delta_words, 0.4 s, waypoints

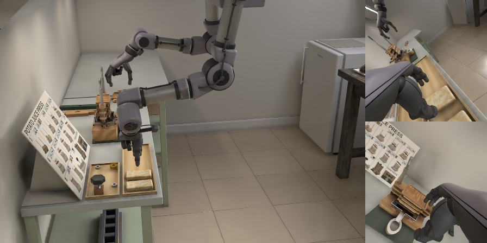R -288 531 1792, 0 100 0, -99 0 -15, 67, tips 15 6 124, 24 88 126, 5 88 126, -11 40 66, -27 38 59. L -172 673 1330, 0 100 0, 11 0 -99, 59, tips 15 -10 124, 24 -84 125, 5 -84 125, -11 -40 66, -27 -38 59. Base. Camera 757, -1 37 93, 100 2 0

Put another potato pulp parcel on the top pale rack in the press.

R right 0 tipaway 0 close 1t500500500i500500500m500501500r500500500l500500499 L left 1 down 54 near 1 ccw 1 open 1t500500500i500500500m500500500r500499499l500500500 B500500500
